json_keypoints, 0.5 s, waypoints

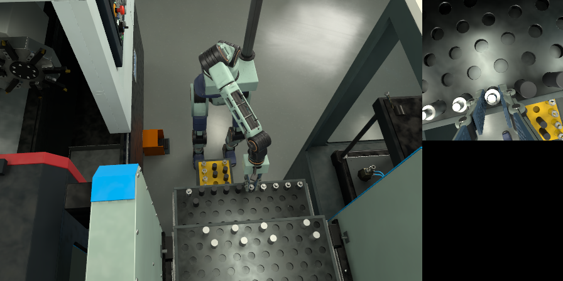R 652 19 313, 26 -1 -97, -5 -100 0, 24. Base. Camera 1144 -276 1723, -46 10 -88, 13 99 4
{"arm": {"points": [621.0, 21.0, 428.9, 652.9, 41.3, 312.9, 650.8, -2.5, 313.0]}, "base": [0.0, 0.0, 0.000]}

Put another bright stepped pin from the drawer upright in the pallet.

{"arm": {"points": [618.2, 21.8, 474.6, 650.2, 37.2, 358.7, 648.6, 3.2, 358.8]}, "base": [-0.3, 0.0, 0.000]}
